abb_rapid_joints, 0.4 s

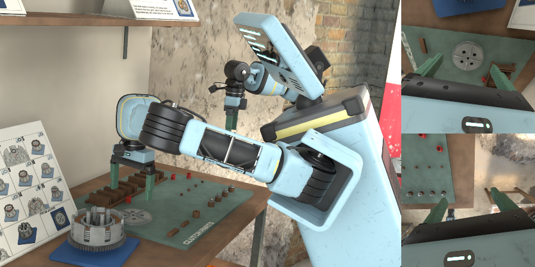R joints 140 70 -91 115 -74 105 -139, 417 -359 191, 0 0 -100, 11 -99 0, 100. L joints 137 31 -110 93 -73 81 134, 537 161 101, 0 0 -100, 98 -22 0, 110. Torso joints 406. Base. Camera -59 1377 602, 31 -92 -24, -94 -34 9
T_ROB_R: MoveAbsJ [139.7,70.0,-91.3,114.8,-73.8,104.9,-139.5], vmax, fine, tool0;
T_ROB_R: g_MoveTo 100.2;
T_ROB_L: MoveAbsJ [136.7,31.5,-109.6,93.0,-73.3,80.6,134.3], vmax, fine, tool0;
T_ROB_L: g_MoveTo 109.8;
Set_torso [406.0];
Set_base [0.0,0.0,0.0];

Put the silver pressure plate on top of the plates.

T_ROB_R: MoveAbsJ [140.1,70.0,-91.0,114.8,-73.5,105.2,-139.4], vmax, fine, tool0;
T_ROB_L: MoveAbsJ [135.3,28.4,-111.8,92.7,-74.1,76.9,135.1], vmax, fine, tool0;
Set_torso [403.6];
